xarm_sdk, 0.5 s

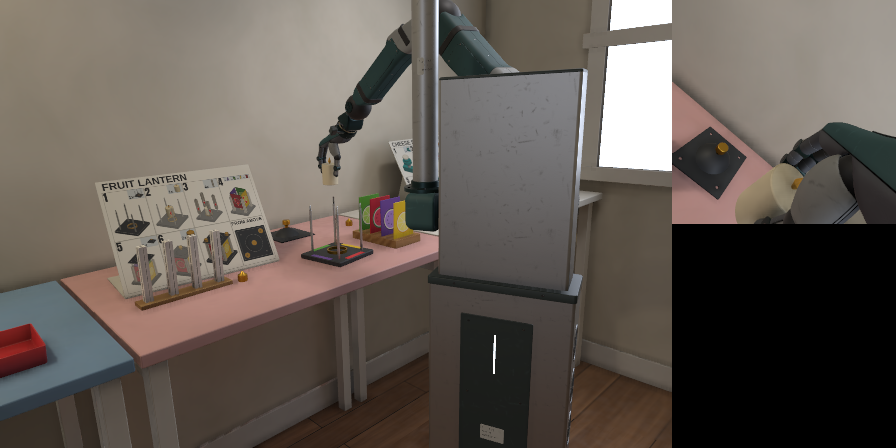R 306 624 223, 4 10 -99, 38 92 11, 44, tips 15 14 125, 22 73 126, 4 72 125. Base. Camera -1054 -187 437, 84 49 -24, 49 -87 -4
arm.set_servo_cartesian([306.3, 624.2, 223.4, 173.6, 0.1, 157.3])
arm.set_gripper_position(387)
arm.move_thumb(15.1, 13.8, 124.6)
arm.move_index(21.7, 72.6, 125.6)
arm.move_middle(4.3, 72.4, 125.3)
base.move(0.0, 0.0, 0.0)

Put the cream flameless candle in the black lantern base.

arm.set_servo_cartesian([216.9, 554.7, 220.5, 174.3, -0.2, 162.5])
arm.set_gripper_position(256)
arm.move_thumb(16.0, 25.8, 123.5)
arm.move_index(21.3, 65.3, 124.4)
arm.move_middle(4.4, 68.1, 124.3)
base.move(0.1, 0.0, 0.0)
